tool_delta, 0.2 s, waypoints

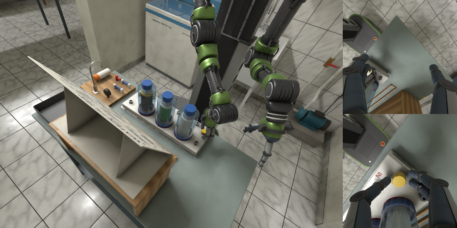R 253 691 490, 1 100 -1, 17 -1 -98, 37, tips 0 -28 145, 12 26 147, -12 27 147. L 394 543 337, 0 100 0, 4 0 -100, 126, tips 0 75 145, 12 -73 147, -12 -73 147. Base. Camera 750, 9 76 65, 99 -12 0

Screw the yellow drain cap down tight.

R500499500501499426501t500501500i500501500m500500500 L499500500499500499500t500500500i500500500m500500500 B500500500
